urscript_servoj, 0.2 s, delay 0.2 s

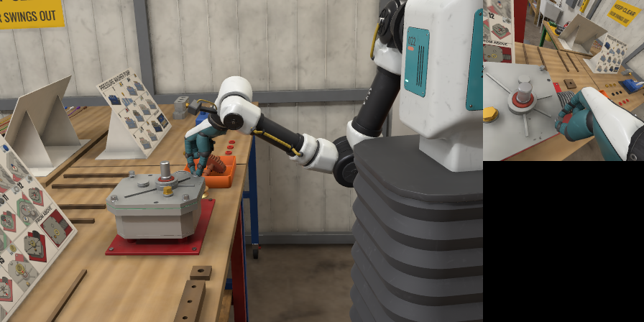R joints 10 14 114 -10 -94 54, 458 -356 1019, 14 9 -99, 60 -80 1, 1, tips 16 35 124, 17 58 126, 6 45 63, -10 42 56, -22 42 51. Torso joints 462. Base. Camera 444 833 1442, -8 -94 -32, -99 10 -4
servoj([0.1796, 0.2521, 1.9848, -0.1829, -1.6482, 0.9368])
rq_move(253)
set_thumb([0.016, 0.035, 0.124])
set_index([0.017, 0.058, 0.126])
set_middle([0.006, 0.045, 0.063])
set_ring([-0.010, 0.042, 0.056])
set_little([-0.022, 0.042, 0.051])
set_torso([0.462])
set_base([0.000, 0.000, 0.0000])

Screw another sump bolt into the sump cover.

servoj([0.2801, 0.0533, 1.8079, -0.6225, -1.7728, 1.4714])
rq_move(255)
set_thumb([0.020, 0.053, 0.118])
set_index([0.019, 0.041, 0.120])
set_middle([0.007, 0.045, 0.062])
set_ring([-0.011, 0.042, 0.056])
set_little([-0.021, 0.041, 0.051])
